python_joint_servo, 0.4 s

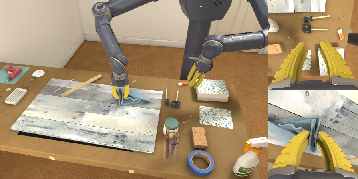R joints 22 76 -48 96 96 -79 43, 417 -599 780, 0 0 -100, -6 -100 0, 24. L joints 72 -2 -91 86 102 -88 10, 486 -209 889, -7 -25 -97, -97 24 0, 42. Camera 1334 -637 1607, -76 10 -65, 14 99 -1
right.servo_j([0.385, 1.327, -0.837, 1.669, 1.673, -1.381, 0.753])
right.gripper.move(0.024)
left.servo_j([1.255, -0.029, -1.583, 1.505, 1.784, -1.540, 0.168])
left.gripper.move(0.042)

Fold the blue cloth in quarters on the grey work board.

right.gripper.move(0.009)
left.gripper.move(0.040)
